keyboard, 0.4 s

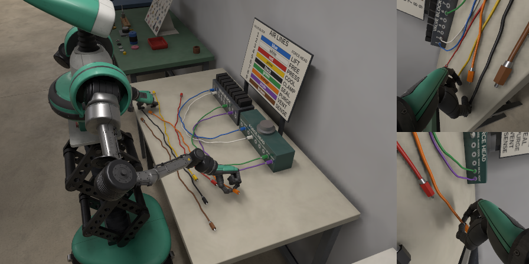R 136 934 840, 43 76 -49, 75 0 66, 0, tips 20 36 106, 19 55 108, 7 45 63, -10 43 56, -22 41 51. L -284 975 1489, -10 87 48, -97 1 -22, 18, tips 17 -25 106, 17 -71 107, 6 -44 71, -10 -40 64, -21 -39 58. Base. Camera 982, 0 61 79, 100 0 0

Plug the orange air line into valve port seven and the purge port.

R> thumb 0 -5 2 index 0 3 2 middle 0 0 1 L> r9 w2 z8 thumb -1 4 0 middle 0 1 1 ring 0 -1 1 little 0 1 1
